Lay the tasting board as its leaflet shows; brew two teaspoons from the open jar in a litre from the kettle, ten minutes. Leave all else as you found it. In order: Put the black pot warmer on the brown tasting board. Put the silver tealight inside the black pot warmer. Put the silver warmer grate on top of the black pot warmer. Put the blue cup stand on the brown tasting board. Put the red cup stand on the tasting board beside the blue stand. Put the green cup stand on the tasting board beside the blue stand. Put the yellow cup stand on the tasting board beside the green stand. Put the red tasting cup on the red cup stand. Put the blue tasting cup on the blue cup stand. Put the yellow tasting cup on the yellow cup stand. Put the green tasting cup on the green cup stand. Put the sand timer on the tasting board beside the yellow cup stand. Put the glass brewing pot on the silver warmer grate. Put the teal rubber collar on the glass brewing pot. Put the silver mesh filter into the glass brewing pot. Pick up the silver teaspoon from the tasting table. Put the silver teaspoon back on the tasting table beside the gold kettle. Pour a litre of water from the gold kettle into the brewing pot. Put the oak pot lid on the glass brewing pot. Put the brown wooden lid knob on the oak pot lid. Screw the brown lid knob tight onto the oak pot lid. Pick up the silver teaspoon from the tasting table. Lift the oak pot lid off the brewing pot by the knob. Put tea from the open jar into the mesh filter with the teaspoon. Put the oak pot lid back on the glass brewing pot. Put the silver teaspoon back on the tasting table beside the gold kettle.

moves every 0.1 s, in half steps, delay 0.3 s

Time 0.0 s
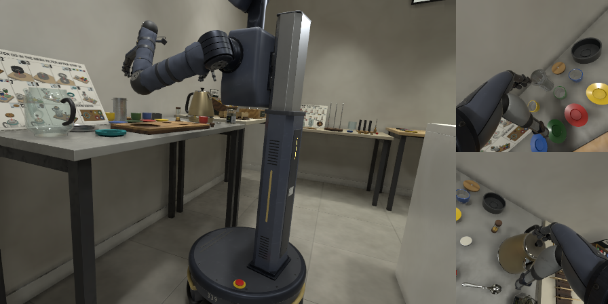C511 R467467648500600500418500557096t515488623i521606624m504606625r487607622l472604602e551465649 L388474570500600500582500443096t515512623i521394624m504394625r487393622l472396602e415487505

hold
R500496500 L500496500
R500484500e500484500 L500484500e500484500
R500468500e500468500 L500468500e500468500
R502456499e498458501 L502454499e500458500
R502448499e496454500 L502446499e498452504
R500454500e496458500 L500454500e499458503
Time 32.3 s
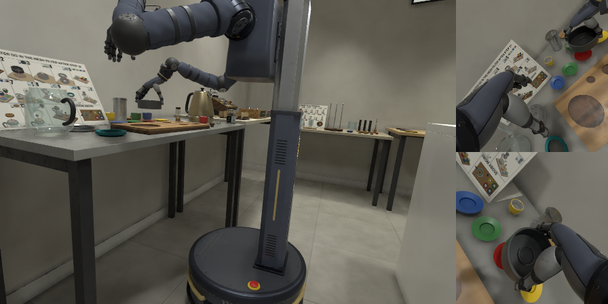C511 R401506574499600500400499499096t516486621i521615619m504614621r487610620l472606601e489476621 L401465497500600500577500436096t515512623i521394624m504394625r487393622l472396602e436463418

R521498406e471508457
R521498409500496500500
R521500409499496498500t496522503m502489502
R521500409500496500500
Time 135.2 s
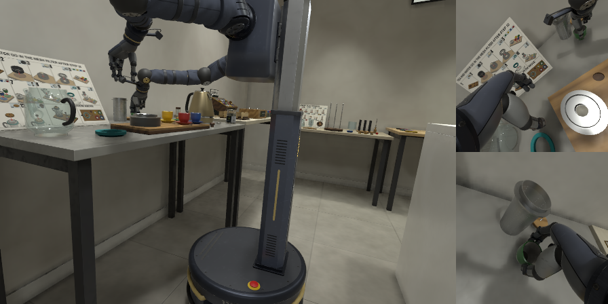C511 R379523586499600501442499582045t516518624i523579626m506578625r490540563l479539556e468467599 L401484497500600500587500450069t515495625i524412625m506411626r490460566l479461560e440444405

hold
Rm500492498r500501497l500501498
hold
hold
R500496500r499501499l500501499
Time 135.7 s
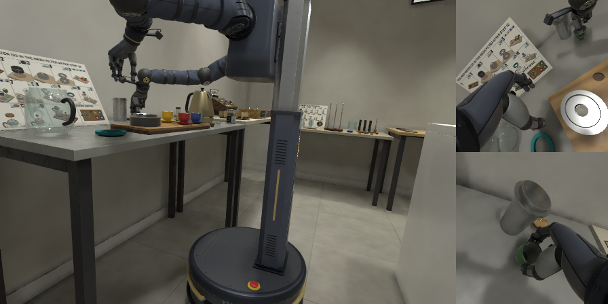C511 R379523586499600501442499582045t515517624i523577625m507577625r491540558l479540553e468467599 L401484497500600500587500450069t515495625i524412625m506411626r490460566l479461560e440444405

R502492499
R502480499
R509466499500498500500r500501499l500501499
R539448494500490500500e520490551
R571442489500482500500e542494578
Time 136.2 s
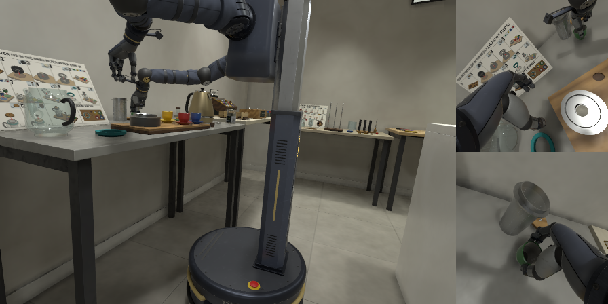C511 R379521586499600501442499582045t515517624i523577625m507577625r490541557l478541552e468467600 L401484497500600500587500450069t515495625i524412625m506411626r490460566l479461560e440444405

R593454486500476500500e553502580
R605472483499474498500e560508573
R609488481499472498500e565510566
R609496481499472498500e565508558
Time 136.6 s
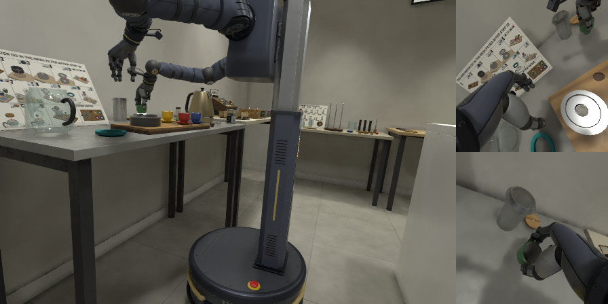C511 R392510584498600501433498574045t515517624i524577625m507577625r490542556l478542551e475466614 L401484497500600501587500450069t515495625i524412625m506411626r490460566l479461560e440444405

R609502481501472497500e565506554
R609504481501470497500e566504548
R604510482499474498500e564504542
R596514484499478498500
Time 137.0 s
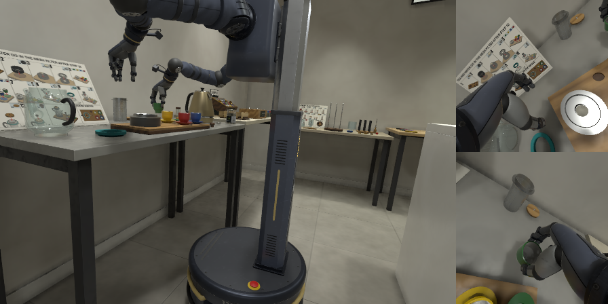C511 R413509581498600501420498560045t515517624i524577625m507577625r490542556l478542551e486467624 L401484497500600501587500450069t515495625i524412625m506411626r490460566l479461560e440444405

R572516487499484498500
R544514491499490498500
R520510494
hold
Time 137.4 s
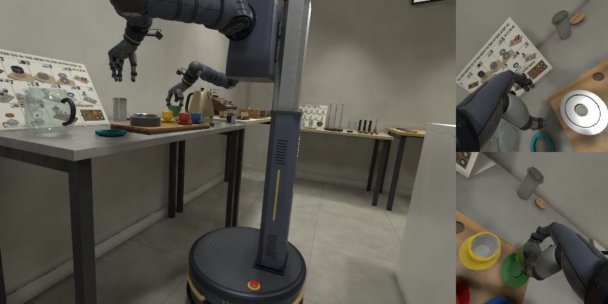C511 R436511577498600501410498544045t515517624i524577625m507577625r490542556l478542551e502469635 L401484497500600500587500450069t515495625i524412625m506411626r490460566l479461560e440444405

hold
hold
R501502502
R501506502
R501512502
